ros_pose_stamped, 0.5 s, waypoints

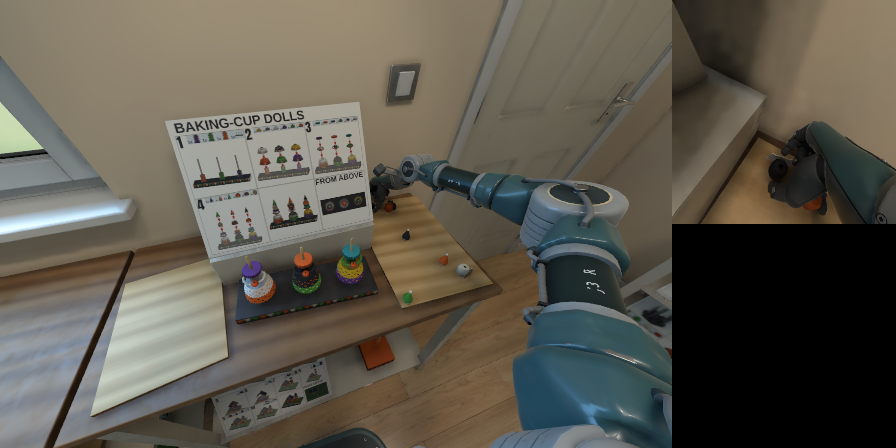R 698 -296 798, -2 26 -96, 100 5 -1, 26, tips 15 18 125, 15 75 125, 6 44 75, -10 40 66, -21 39 60. Base. Head -14 43. Camera 134 -25 1282, 71 -18 -69, -25 -97 0
pose: {position: {x: 0.6977, y: -0.2961, z: 0.7980}, orientation: {x: -0.683, y: -0.719, z: -0.090, w: 0.099}}
gripper: {position: 0.0258}
thumb: {thumb_x: 0.0153, thumb_y: 0.0184, thumb_z: 0.1246}
index: {index_x: 0.0153, index_y: 0.0747, index_z: 0.1252}
middle: {middle_x: 0.0064, middle_y: 0.0437, middle_z: 0.0745}
ring: {ring_x: -0.0096, ring_y: 0.0405, ring_z: 0.0661}
little: {little_x: -0.0213, little_y: 0.0390, little_z: 0.0599}
base: {forward: 0.0000, left: 0.0000, turn_left: 0.000}
head: {pan: -0.251, tilt: 0.752}

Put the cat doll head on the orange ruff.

pose: {position: {x: 0.6977, y: -0.2961, z: 0.7920}, orientation: {x: -0.683, y: -0.718, z: -0.090, w: 0.098}}
gripper: {position: 0.0189}
thumb: {thumb_x: 0.0153, thumb_y: 0.0234, thumb_z: 0.1246}
index: {index_x: 0.0154, index_y: 0.0707, index_z: 0.1252}
middle: {middle_x: 0.0063, middle_y: 0.0438, middle_z: 0.0738}
ring: {ring_x: -0.0097, ring_y: 0.0404, ring_z: 0.0654}
little: {little_x: -0.0210, little_y: 0.0388, little_z: 0.0597}
base: {forward: 0.0000, left: 0.0001, turn_left: 0.000}
